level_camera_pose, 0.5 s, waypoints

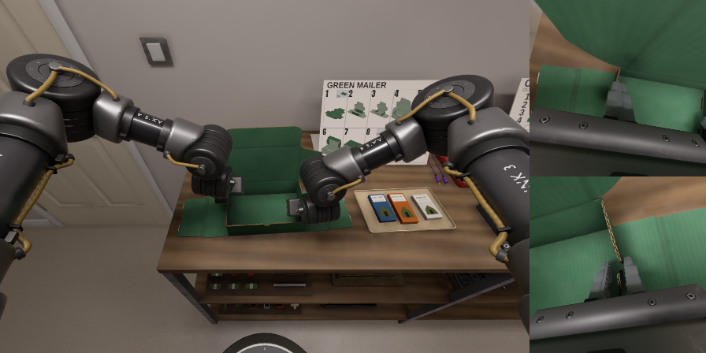R 112 595 402, -4 82 57, 100 1 6, 20. L -112 544 426, -1 85 53, 100 0 2, 0. Base. Head 0 49. Camera 628, 0 75 66, 100 0 0
R528649350496582557600501506020 L472636356499585553600500502000 B500500500 E500500

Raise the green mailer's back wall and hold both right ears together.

R528650353497581558600500506020 L472636359499585552600500502000
